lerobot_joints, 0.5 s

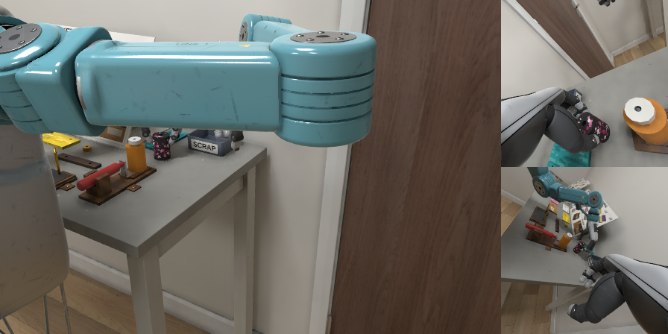R joints 122 81 -112 125 101 -51 -14, 426 -267 962, 0 1 -100, 58 81 1, 45, tips 15 17 124, 23 77 125, 6 77 125. L joints 51 6 -35 89 -141 84 167, 551 7 855, 0 0 -100, -57 82 0, 35, tips 15 -22 124, 24 -73 125, 6 -72 125. Torso joints 249. Base. Camera -216 -665 1277, 78 43 -45, 49 -87 1
{"right_j1.pos": 122.3, "right_j2.pos": 80.8, "right_j3.pos": -112.0, "right_j4.pos": 125.2, "right_j5.pos": 101.2, "right_j6.pos": -51.3, "right_j7.pos": -13.9, "right_grip.pos": 47, "right_thumb_x.pos": 15.2, "right_thumb_y.pos": 16.9, "right_thumb_z.pos": 124.4, "right_index_x.pos": 23.5, "right_index_y.pos": 76.7, "right_index_z.pos": 125.5, "right_middle_x.pos": 6.2, "right_middle_y.pos": 76.7, "right_middle_z.pos": 125.5, "left_j1.pos": 51.5, "left_j2.pos": 5.7, "left_j3.pos": -34.6, "left_j4.pos": 89.0, "left_j5.pos": -141.0, "left_j6.pos": 83.5, "left_j7.pos": 166.9, "left_grip.pos": 37, "left_thumb_x.pos": 14.9, "left_thumb_y.pos": -22.4, "left_thumb_z.pos": 124.4, "left_index_x.pos": 23.5, "left_index_y.pos": -72.8, "left_index_z.pos": 125.4, "left_middle_x.pos": 6.0, "left_middle_y.pos": -72.4, "left_middle_z.pos": 125.2, "t1.pos": 249.3, "forward.pos": 0.0, "left.pos": 0.0, "turn_left.pos": 0.0}

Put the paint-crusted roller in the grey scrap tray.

{"right_j1.pos": 122.3, "right_j2.pos": 80.8, "right_j3.pos": -112.1, "right_j4.pos": 125.2, "right_j5.pos": 101.3, "right_j6.pos": -51.3, "right_j7.pos": -13.9, "right_grip.pos": 47, "right_thumb_x.pos": 15.5, "right_thumb_y.pos": 16.7, "right_thumb_z.pos": 124.4, "right_index_x.pos": 23.5, "right_index_y.pos": 76.9, "right_index_z.pos": 125.5, "right_middle_x.pos": 6.1, "right_middle_y.pos": 76.7, "right_middle_z.pos": 125.4, "left_j1.pos": 61.4, "left_j2.pos": 0.9, "left_j3.pos": -33.4, "left_j4.pos": 81.5, "left_j5.pos": -141.5, "left_j6.pos": 86.8, "left_j7.pos": 170.0, "left_grip.pos": 21, "left_thumb_x.pos": 15.4, "left_thumb_y.pos": -34.3, "left_thumb_z.pos": 122.2, "left_index_x.pos": 22.8, "left_index_y.pos": -66.2, "left_index_z.pos": 124.3, "left_middle_x.pos": 6.0, "left_middle_y.pos": -66.8, "left_middle_z.pos": 123.9, "t1.pos": 249.4, "forward.pos": 0.2, "left.pos": 0.0, "turn_left.pos": 0.0}
